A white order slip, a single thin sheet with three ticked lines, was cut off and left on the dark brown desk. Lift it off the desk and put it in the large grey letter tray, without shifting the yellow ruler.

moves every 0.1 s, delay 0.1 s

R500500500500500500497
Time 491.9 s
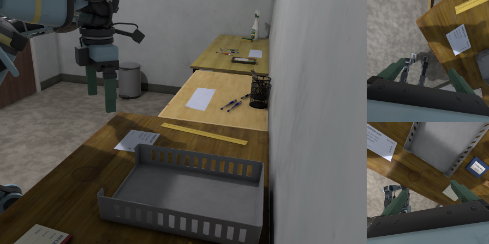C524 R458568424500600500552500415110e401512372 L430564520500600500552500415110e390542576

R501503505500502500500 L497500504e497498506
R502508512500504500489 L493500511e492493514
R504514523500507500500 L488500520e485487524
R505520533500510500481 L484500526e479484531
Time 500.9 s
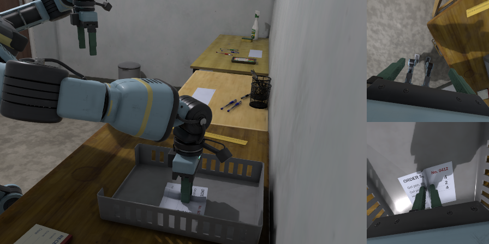C524 R508625416500600500477500403020e441549382 L422564532500600500552500415110e379533591

R500494499
R499486499500501500520
R500475500
R500466500500500500525
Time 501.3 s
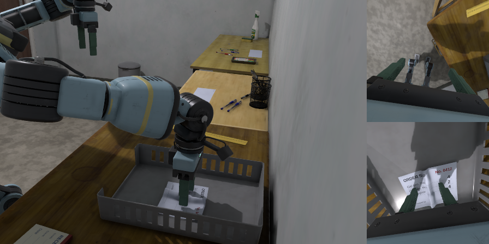C524 R508622415500600500475500403061e441549381 L422564532500600500552500415110e379533591

R500458501e496496496
R498453502500500500526
R494452502
R490453503500500500510
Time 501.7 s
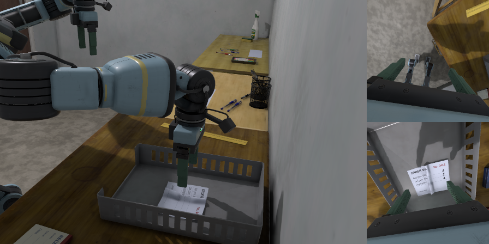C524 R507605416500600500475500403100e439547380 L422563532500600500552500415110e379533591

R488460502
R489469501
R492478501499500501500
R495486501
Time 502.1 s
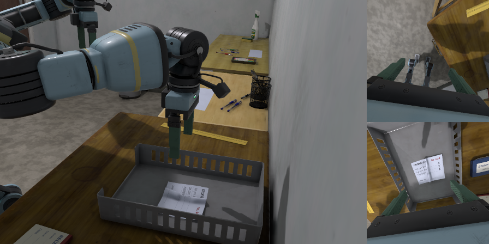C524 R503588417501600500475500403110e437544378 L422564532500600500552500415110e379533591

R497493501
hold
hold
hold
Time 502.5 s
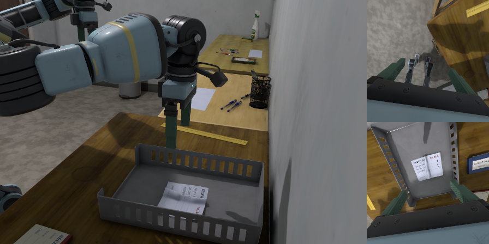C524 R501584417500600500475500403110e437543378 L422564532500600500552500415110e379533591

hold
hold
hold
hold
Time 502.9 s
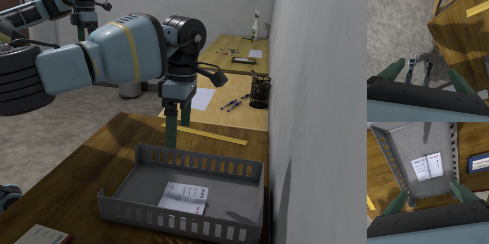C524 R501584417500600500475499403110e437543378 L422564532500600500552500415110e379533591

hold
hold
hold
hold
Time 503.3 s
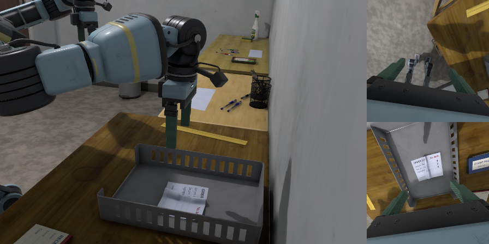C524 R501584417500600500475499403110e437543378 L422564532500600500552500415110e379533591

done
